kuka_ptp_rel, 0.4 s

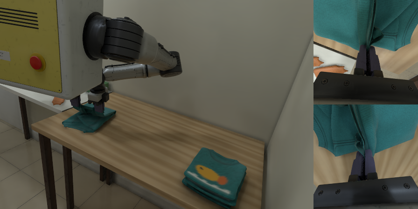R joints 74 16 -114 126 52 -83 29, 300 -19 84, 16 -1 -99, 99 -2 16, 4. L joints 78 31 -121 135 46 -76 23, 301 113 83, 16 0 -99, -99 2 -16, 4. Torso joints 395. Base. Camera -511 -475 533, 90 20 -40, 27 -96 12

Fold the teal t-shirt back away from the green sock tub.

R: PTP_REL {A1 -3.44, A2 -1.63, A3 -2.66, A4 0.75, A5 -5.39, A6 -1.79, A7 3.87}
R: GRIP(5.5)
L: PTP_REL {A1 -4.49, A2 -0.85, A3 -2.37, A4 1.36, A5 -7.77, A6 -2.75, A7 4.24}
L: GRIP(0.0)
